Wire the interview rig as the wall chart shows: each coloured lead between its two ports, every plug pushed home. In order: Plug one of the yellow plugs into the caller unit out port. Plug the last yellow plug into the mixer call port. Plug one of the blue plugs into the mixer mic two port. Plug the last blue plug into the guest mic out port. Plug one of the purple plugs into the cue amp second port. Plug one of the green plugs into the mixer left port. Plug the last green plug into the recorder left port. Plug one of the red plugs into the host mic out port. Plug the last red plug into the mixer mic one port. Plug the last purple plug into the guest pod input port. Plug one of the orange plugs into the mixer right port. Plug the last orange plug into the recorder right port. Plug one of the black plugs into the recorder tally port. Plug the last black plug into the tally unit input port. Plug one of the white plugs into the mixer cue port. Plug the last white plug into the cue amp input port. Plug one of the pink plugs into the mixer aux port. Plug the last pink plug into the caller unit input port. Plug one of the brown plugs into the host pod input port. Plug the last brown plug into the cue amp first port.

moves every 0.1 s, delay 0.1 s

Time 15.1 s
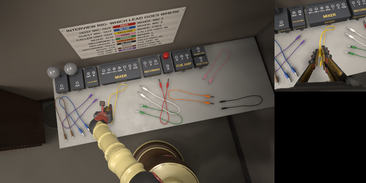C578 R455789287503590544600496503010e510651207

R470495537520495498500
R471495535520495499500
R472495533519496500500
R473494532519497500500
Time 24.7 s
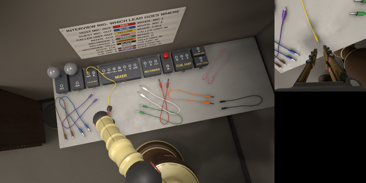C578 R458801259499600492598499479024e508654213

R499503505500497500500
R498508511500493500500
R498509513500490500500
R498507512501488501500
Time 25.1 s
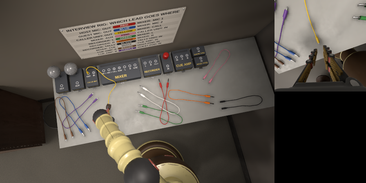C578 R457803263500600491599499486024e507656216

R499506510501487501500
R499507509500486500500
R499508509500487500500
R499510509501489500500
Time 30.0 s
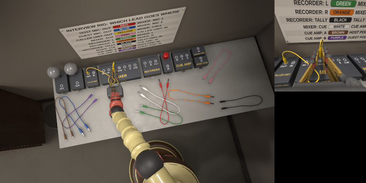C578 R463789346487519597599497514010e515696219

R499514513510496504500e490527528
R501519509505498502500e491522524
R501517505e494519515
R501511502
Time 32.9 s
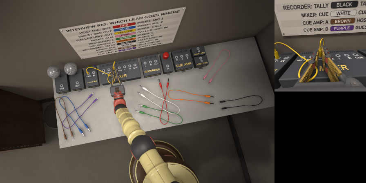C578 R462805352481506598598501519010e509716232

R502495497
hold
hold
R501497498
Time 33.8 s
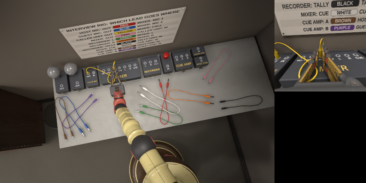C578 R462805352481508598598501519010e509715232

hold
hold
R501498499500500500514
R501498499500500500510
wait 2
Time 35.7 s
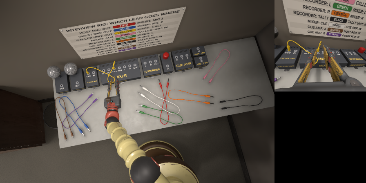C578 R463787325498531595598480509026e510686213

R477497460483500490500
R475500459482499490500
R474501458482499490500
R472501456482498491500
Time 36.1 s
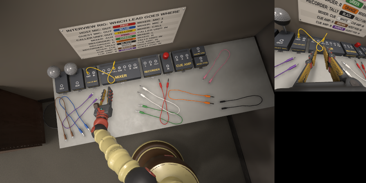C578 R453787308504553585593467515026e506673206

R471500456482497493500
R472500455481497494500
R472500455481496494500
R471500455481495495500
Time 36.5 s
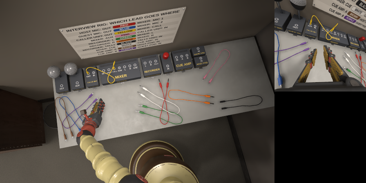C578 R440788287508574567588463530026e499663201

R471500455480495495500
R471500455480495496500
R471500457480495498500
R473500459480495499500
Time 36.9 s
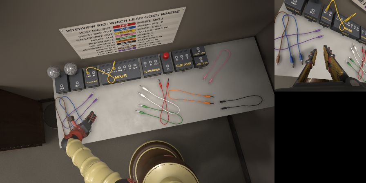C578 R429788270510587548583466544026e495660200

R475500461480494500500
R477502464480494501500
R479505467480495502500
R482510472481495502500
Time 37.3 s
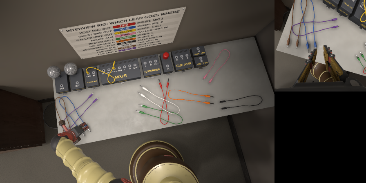C578 R419790254508597523579480558026e491659200

R486514478483496502500
R492516485486498502500
R496515491488499502500
R498513495491499501500
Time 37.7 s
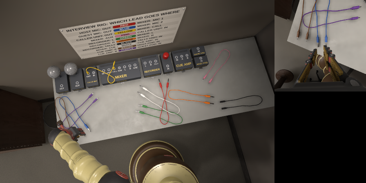C578 R414796246506600501576495565026e486663204

R499510497495499500500
R500505498498500500500
hold
hold
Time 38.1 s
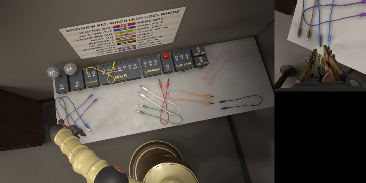C578 R413800246506600494576499565026e483667208

R496506505500500501500
R491514511
R488520514500501501500
R488521514501502501500
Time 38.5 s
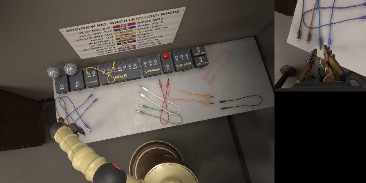C578 R411805249506600494576500565026e481670210

R492521510
R495520506
R498516503501500501500
R500512501
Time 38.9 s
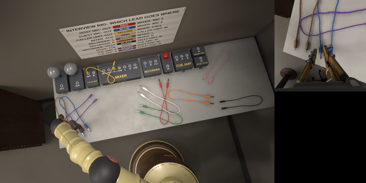C578 R407814253505600495577499564026e475678214

R500508500
R501505499
hold
R501501499500500500474
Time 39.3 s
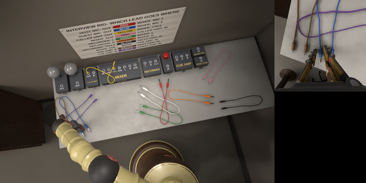C578 R406818253504600495577500564025e474681215

hold
hold
hold
hold
R500500499
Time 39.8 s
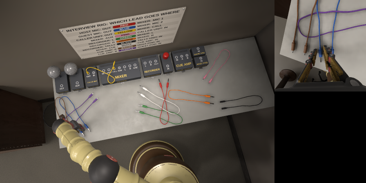C578 R407818254505600496577499564023e474681215

R500500498
hold
hold
hold
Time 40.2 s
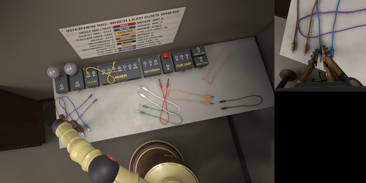C578 R406818254505600496577499564013e474681215

hold
hold
hold
R502484499
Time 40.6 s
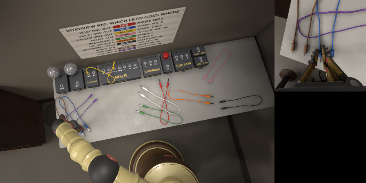C578 R406818254505600495577499564012e474681215

R502467499
R501451501
R501446501501500500500
R501447501503500500500
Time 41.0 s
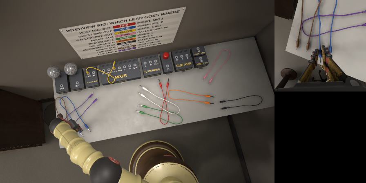C578 R407807254504600495577500564012e478675213

R502452502506501499500
R506461506512502498500
R510470512517503498500
R514477518519505499500
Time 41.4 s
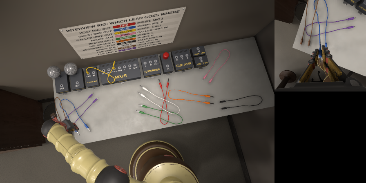C578 R408787256504600505578493563012e485664207

R517481524519506499500
R520487529519506499500
R522492532519506499500
R524497534520506500500
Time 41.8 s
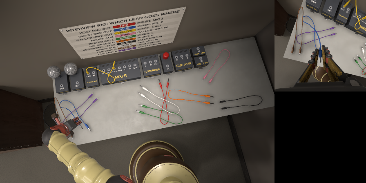C578 R415779268507594534583476551012e491658202

R525500536520506501500
R526501537520505502500
R527500539520504503500
R528498540520504504500
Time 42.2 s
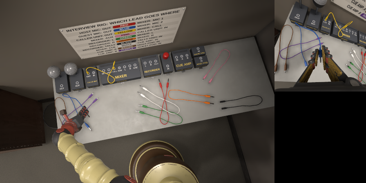C578 R425779284508581558587466535012e494660202

R530497541519504505500
R531498542519504506500
R531500541519503507500
R529499541519502507500
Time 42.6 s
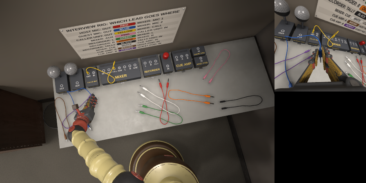C578 R436779301507566575591465523012e497663205

R528498541519502508500
R529498541519501509500
R529498541518500510500
R525501541517499511500
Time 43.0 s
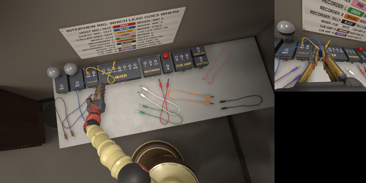C578 R447779319502544590595472512012e501671211

R519505542516497512500
R511509540515495513500
R504511537514494513500
R500514530512493512500
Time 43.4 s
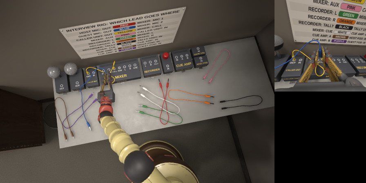C578 R454781338493523597599487510012e505684220

R498516523509492511500
R499519515506494507500
R500521509
R500518504
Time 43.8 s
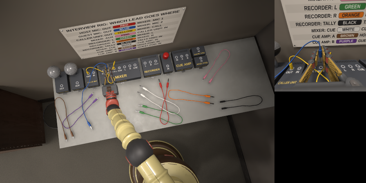C578 R453788349482508598598500518012e505699230

R500512502500500501500
R501505500
R501501499
hold
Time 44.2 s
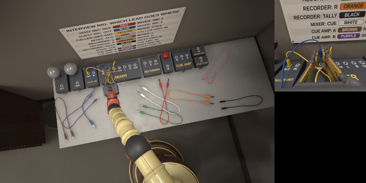C578 R453794350481507598598501519012e504705232

Re505510494
R501498499
hold
hold
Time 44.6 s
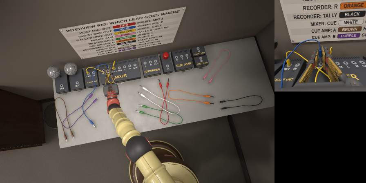C578 R453795350481507598598501519012e504706231

hold
hold
R501499499
R501502499
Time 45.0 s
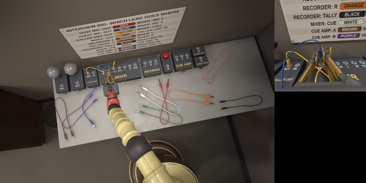C578 R453795351481508598598501519012e504706231

R501503499
R501503499
R501503499
R501504499
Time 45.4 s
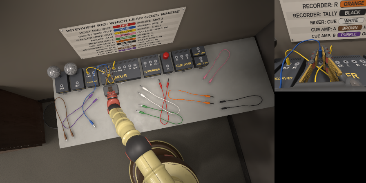C578 R453797351481508598598501519012e504707232

R501504499
R501503499
R501502499
R501503498
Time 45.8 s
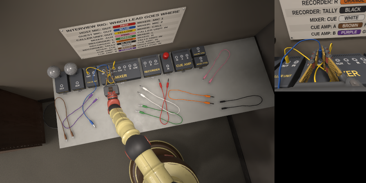C578 R453799351481507598598501519012e503709233

R501505498
R501506498
R501507498
R502506497498500500500
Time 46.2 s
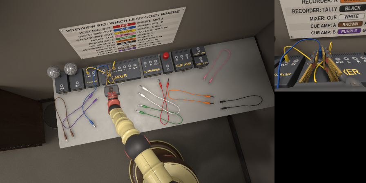C578 R453801351481507598598501519012e503711233

R502506497
R502508496
R502510496498500499500
R502512496
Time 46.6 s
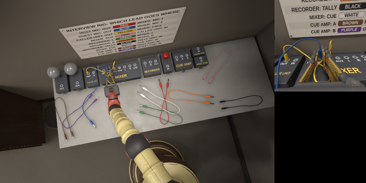C578 R453802351481507598598501519012e503712234

R503512496
R503511496
R503509496
hold
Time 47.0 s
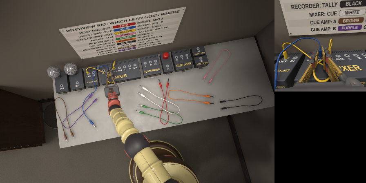C578 R453804351481507598598501519012e502714234

hold
R502502497
R501497498
R501496498
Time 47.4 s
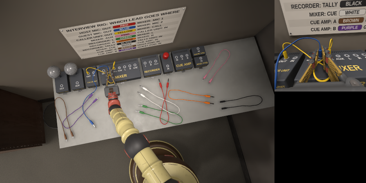C578 R453804351481507598598501519012e502714234

Re504503495
hold
hold
R501497498
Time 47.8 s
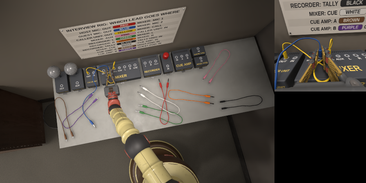C578 R453804351481509598598500519012e503713233

hold
hold
hold
R501498499
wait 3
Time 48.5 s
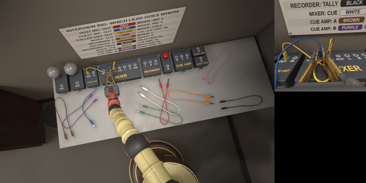C578 R453804351481509598598500519012e503713233

R501498499500500500514
R501498499500500500510
hold
hold
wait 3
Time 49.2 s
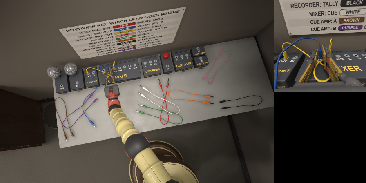C578 R453804351481509598598500519020e503713233

hold
R504492483
R507486469499500500506
R507479466495502496500
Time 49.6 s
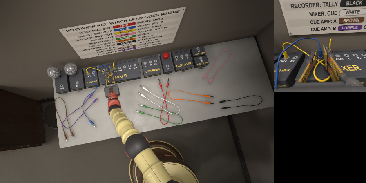C578 R453804349481509598598500519022e503711232

R506477472491505491500
R504475476487506489500
R502476477485506489500
R499476475483504490500
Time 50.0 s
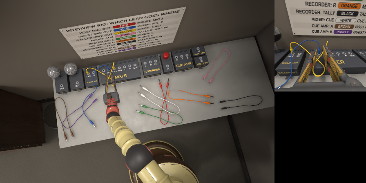C578 R456796336488522597599492514025e505695222

R497479471482503491500
R494483467482501493500
R492488464481499493500
R488494463481497494500
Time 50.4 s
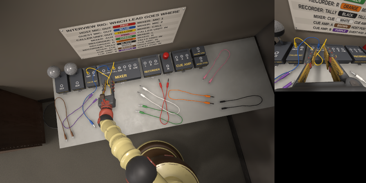C578 R455788324496546589597482514028e507676214

R486497463481496494500
R484501460481495494500
R482501458481494495500
R480501455481494494500
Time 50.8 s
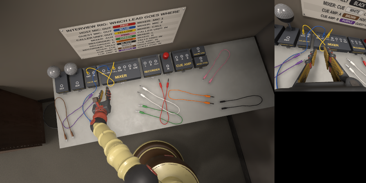C578 R450787308497568573594477525028e506663209

R479500453482493493500
R478500450482493493500
R480500449482494493500
R481500452482494493500
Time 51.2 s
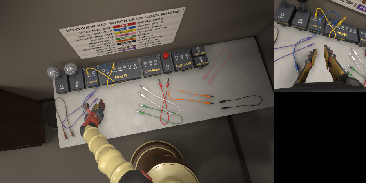C578 R442788288499585553589476539028e502654206

R483502456481494494500
R484505462480495495500
R486508467480495496500
R489512473481496497500
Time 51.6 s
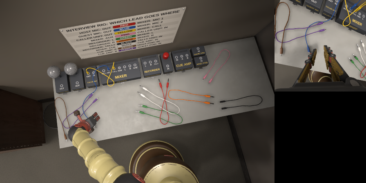C578 R435790269505595530583479552028e497653205

R492514479483497498500
R495514486486499499500
R497512493488500500500
R500510496491500500500
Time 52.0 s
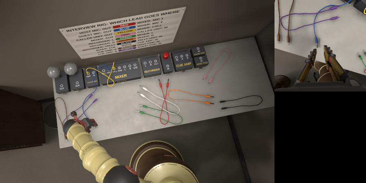C578 R431796260509599507580489559028e491658210

R500509497495500500500
hold
R500500499499500501500
hold
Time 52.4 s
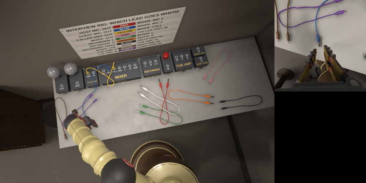C578 R431801259510599498580493560028e489661214

hold
R496505505500499501497
R490513510499497501500
R487519513498496502500
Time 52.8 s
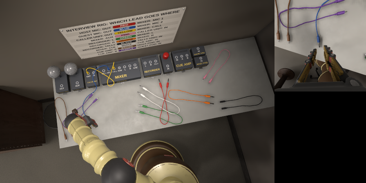C578 R430801260509600497580495560028e488662215

R487520514498496503500
R491519511498497503500
R495518506499498502500
R498516503
